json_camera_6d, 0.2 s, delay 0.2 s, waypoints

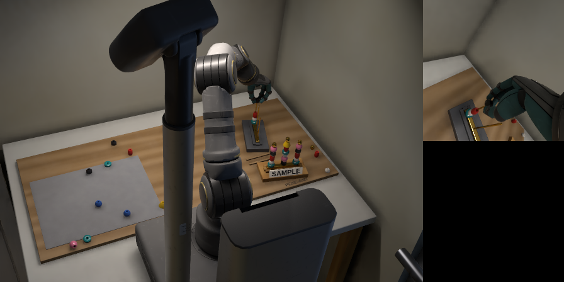R 141 -128 1685, -5 74 68, 87 -29 39, 10, tips 13 29 104, 20 52 105, 5 50 105. Base. Camera 1160, 5 -74 -67
{"arm": {"position": [0.141, -0.128, 1.685], "rotation": [-0.486, -0.610, 0.625, 0.872, -0.294, 0.391], "gripper": 0.010, "thumb": [0.013, 0.029, 0.104], "index": [0.020, 0.052, 0.105], "middle": [0.005, 0.050, 0.105]}, "base": [0.000, 0.000, 0.000]}

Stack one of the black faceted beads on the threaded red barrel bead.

{"arm": {"position": [0.137, -0.103, 1.708], "rotation": [-0.487, -0.610, 0.625, 0.872, -0.295, 0.391], "gripper": 0.000, "thumb": [0.014, 0.039, 0.101], "index": [0.019, 0.046, 0.104], "middle": [0.005, 0.046, 0.103]}, "base": [0.000, 0.000, 0.000]}
